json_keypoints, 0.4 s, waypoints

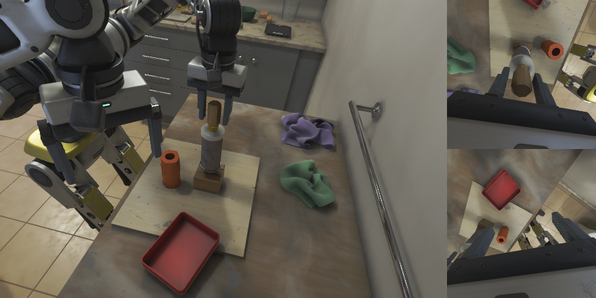R 385 -329 297, 0 0 -100, -67 -74 0, 110. L 457 -80 238, 0 0 -100, -100 -1 0, 45. Base. Camera 594 -552 572, -17 73 -66, 95 29 8
{"right": {"points": [385.0, -329.4, 417.3, 429.0, -280.9, 297.6, 341.8, -377.3, 297.0]}, "left": {"points": [456.5, -79.5, 357.9, 424.0, -79.7, 237.9, 489.0, -79.4, 237.9]}, "base": [0.0, 0.0, 0.000]}

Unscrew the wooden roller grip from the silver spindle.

{"right": {"points": [385.0, -329.3, 417.4, 429.0, -280.8, 297.7, 341.8, -377.2, 297.1]}, "left": {"points": [456.6, -80.0, 356.5, 435.4, -55.3, 236.5, 477.3, -104.8, 236.4]}, "base": [-0.2, 0.0, 0.000]}
